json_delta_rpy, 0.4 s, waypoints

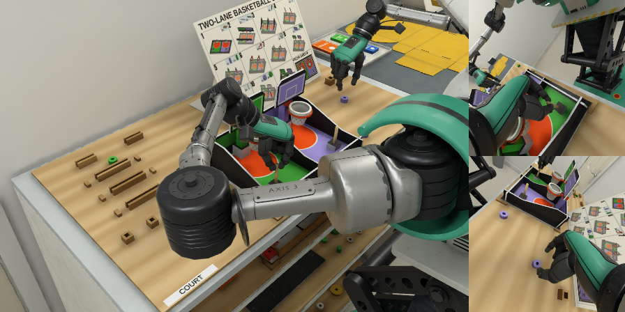R 490 -336 71, -7 1 -100, 17 99 0, 25, tips 15 19 125, 15 75 126, 6 43 74, -10 40 66, -21 39 59. L 369 113 89, -3 -7 -100, 48 88 -7, 0, tips 15 -38 124, 16 -57 125, 7 -45 65, -10 -42 57, -22 -41 52. Base. Camera -109 700 707, 57 -54 -62, -69 -72 0

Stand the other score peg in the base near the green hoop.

{"right": {"thumb": {"thumb_x": -0.1, "thumb_y": 0.1, "thumb_z": 0.0}, "index": {"index_x": 0.0, "index_y": -0.1, "index_z": 0.0}, "middle": {"middle_x": 0.0, "middle_y": 0.0, "middle_z": 0.1}, "ring": {"ring_x": -0.1, "ring_y": 0.5, "ring_z": -0.5}, "little": {"little_x": 0.2, "little_y": 0.0, "little_z": 0.0}}, "left": {"position": {"x": -0.6, "y": -0.6, "z": -6.1}, "thumb": {"thumb_x": 0.7, "thumb_y": -5.6, "thumb_z": -1.6}, "index": {"index_x": 0.7, "index_y": 5.4, "index_z": -1.7}, "middle": {"middle_x": 0.0, "middle_y": 0.0, "middle_z": -0.2}, "ring": {"ring_x": -0.2, "ring_y": -0.2, "ring_z": -0.4}, "little": {"little_x": 0.4, "little_y": 0.0, "little_z": 0.0}}, "base": {"forward": 0.0, "left": 0.1, "turn_left": 0.0}}
